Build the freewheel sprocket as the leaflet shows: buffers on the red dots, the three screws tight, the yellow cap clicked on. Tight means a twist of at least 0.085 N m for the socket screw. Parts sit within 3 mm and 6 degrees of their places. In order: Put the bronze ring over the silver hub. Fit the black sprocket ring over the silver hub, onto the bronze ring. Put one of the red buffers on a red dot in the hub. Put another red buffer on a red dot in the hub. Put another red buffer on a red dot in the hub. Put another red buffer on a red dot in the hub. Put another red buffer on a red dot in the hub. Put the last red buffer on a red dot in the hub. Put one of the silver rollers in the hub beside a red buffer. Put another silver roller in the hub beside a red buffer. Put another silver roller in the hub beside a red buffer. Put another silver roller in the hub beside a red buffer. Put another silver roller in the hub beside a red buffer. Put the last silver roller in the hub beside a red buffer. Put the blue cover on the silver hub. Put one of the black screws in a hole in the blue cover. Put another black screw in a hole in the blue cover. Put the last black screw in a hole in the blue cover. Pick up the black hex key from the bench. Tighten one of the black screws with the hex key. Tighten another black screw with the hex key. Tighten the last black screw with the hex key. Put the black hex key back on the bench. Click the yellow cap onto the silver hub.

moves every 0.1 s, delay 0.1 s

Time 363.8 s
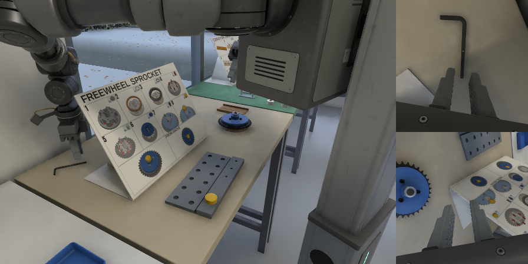C527 R532569497463571440461430440023e617497545 L407609428500600500477500597029e421505380

L514448520500500500540
L516447523499500500529e502469511
L517447525e504467515
L517447524
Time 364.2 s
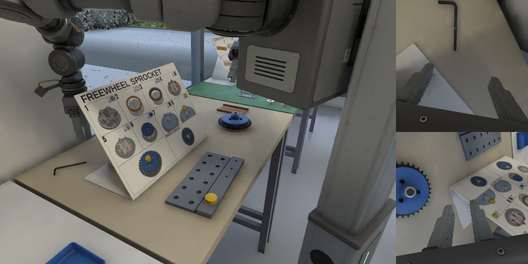C527 R532569497463571440461430440023e617497545 L412590435499600501477499597080e421495380

L517447523
L516446524e509463516
L517447524e512460519
L517447524e515457520
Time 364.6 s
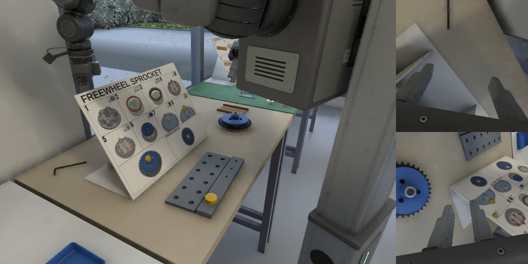C527 R532569497463571440461430440023e617497545 L417572443499600500477500597080e423482386

L517447524e517459519
L516447524e520457519
L515450522e522459518
L515453520e521465516
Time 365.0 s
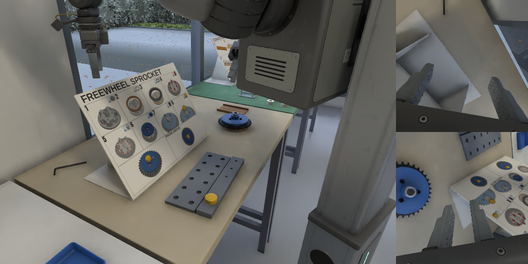C527 R532569497463571440461430440023e617497545 L424552452499600500477500597080e430466393

L512464516e516477513
L508477511e511486509
L503490506
hold
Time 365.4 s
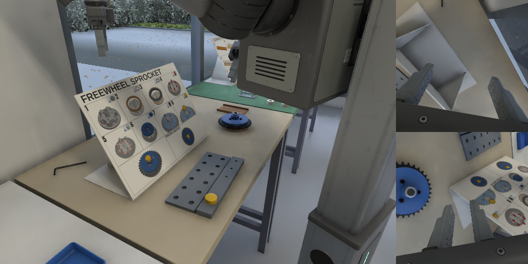C527 R532569497463571440462430440023e617497545 L429537459499600500477500597080e436456399

hold
L500500499
hold
hold
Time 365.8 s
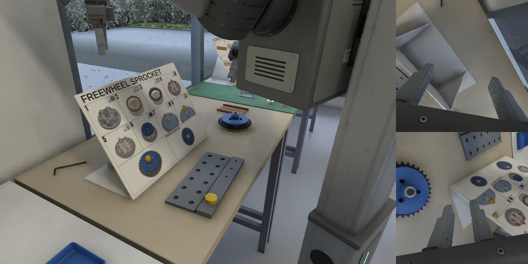C527 R532569497463571440461430440023e617497545 L428536460500600500477500597080e437455399

B500500501
B498500506
B496500516
B492500529
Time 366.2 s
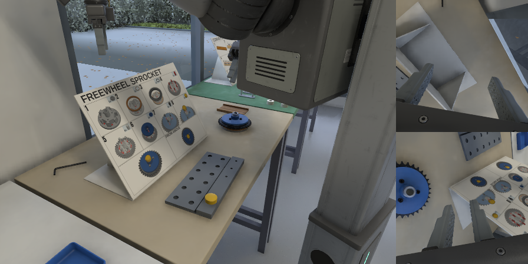C527 R531569496464571440462430440023e617497545 L428536458500600500476500597080e437455399

L500499497 B489500541
R499499497 L499499496 B486499552
R499499497 B484499562
L500500497 B482499569
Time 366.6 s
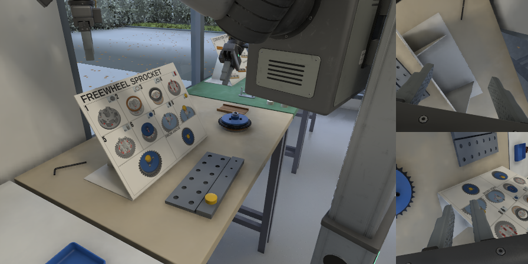C527 R522569486471571436470430436023e604497546 L425536436500600500464500593080e440455381

B480499574
B479498580
L501499499 B478498583
B477498583
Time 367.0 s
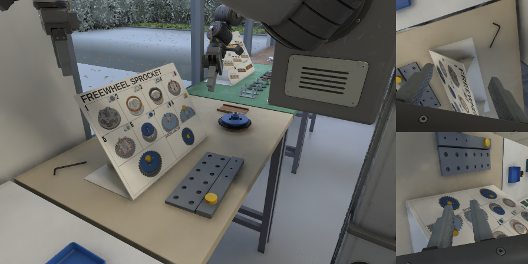C527 R509569467486571431484430431023e577497542 L426536396500600500445500583080e452455347

R500499499 B478498580
B479498579
B480498574
B481499568
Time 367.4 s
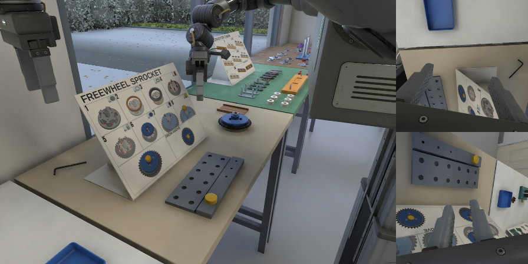C527 R501569443502571430501430429023e550497532 L436536354500600500427500569080e473455313

B484499559
R501500501 L500499502 B487499550
B489499540
L499500503500500500500 B492499529
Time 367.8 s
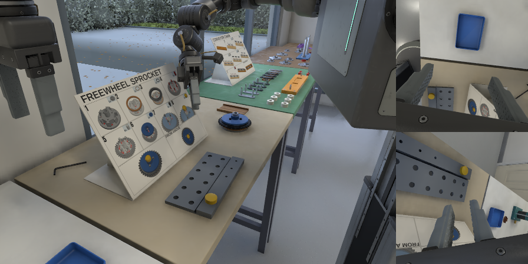C527 R499568425513571431512430430023e531497520 L449536328500600500417500556080e494455291

B496500516
R500500502 L499500503
hold
hold
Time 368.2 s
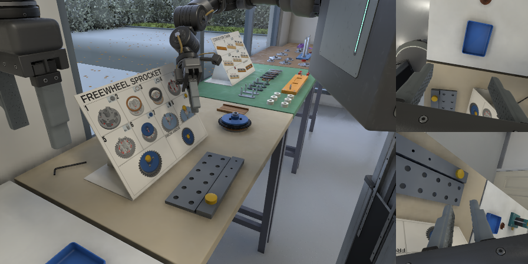C527 R499569421516571432515430430023e526497516 L453536322499600500415499553080e501455285

R500500501
hold
hold
hold
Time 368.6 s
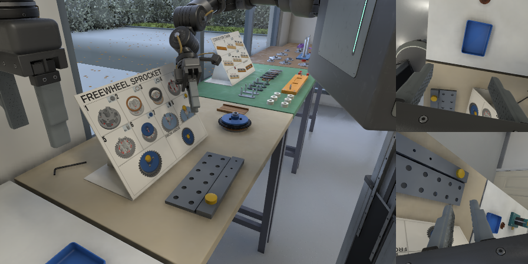C527 R499569422516571432515430430023e526497516 L452536322500600500415500553080e501455285

hold
hold
R502507492504500501520
R505515482509500502500
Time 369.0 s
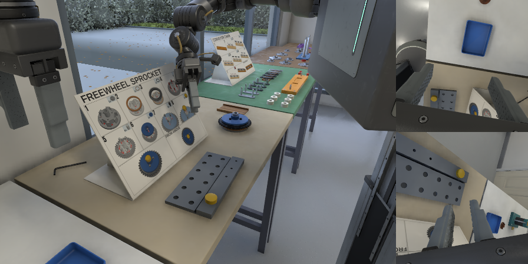C527 R499569422516571432515430430023e526497516 L452536323500600500415500553080e501455285

R508525469516500503500
R509531462521500504500
R510535457523500505500
R510535457523500506500
